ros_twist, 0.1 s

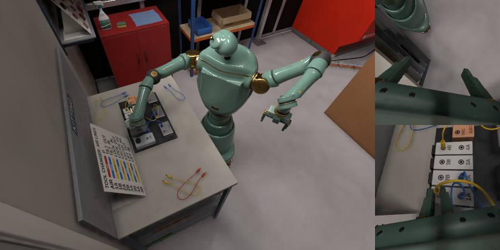R 589 -409 958, -23 -60 -76, -94 35 1, 12. L 284 392 1118, -14 -3 -99, 1 100 -3, 110. Base. Camera 1112 326 2020, -52 -30 -80, -51 86 0

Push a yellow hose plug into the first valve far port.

right_twist: {linear: {x: 0.003, y: 0.001, z: -0.031}, angular: {x: 0.00, y: 0.00, z: 0.00}}
right_gripper: {position: 0.000}
left_twist: {linear: {x: 0.000, y: 0.000, z: 0.000}, angular: {x: 0.00, y: 0.00, z: 0.00}}
left_gripper: {position: 0.110}
cmd_vel: {linear: {x: 0.000, y: 0.000}, angular: {z: 0.00}}
